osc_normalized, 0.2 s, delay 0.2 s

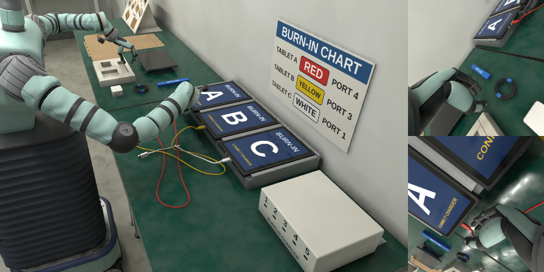R 585 -65 78, 16 98 -8, -5 -8 -100, 24, tips 13 21 105, 17 57 105, 4 57 105. L 437 278 133, 0 0 -100, -99 17 0, 20, tips 13 -23 104, 18 -55 105, 3 -56 105. Base. Camera 244 -1178 720, 30 76 -58, 93 -36 0

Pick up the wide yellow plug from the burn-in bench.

[-0.042, -0.019, 0.065, -0.061, -0.150, 0.171, 0.42, 0.000, 0.000, 0.000, 0.000, 0.000, 0.000, 0.000, 0.000, 0.000, 0.000, 0.000, 0.000, 0.000, 0.000, 0.000, 0.49, 0.000, 0.000, 0.000, 0.000, 0.000, 0.000, 0.000, 0.000, 0.000, 0.000, 0.000, 0.000]
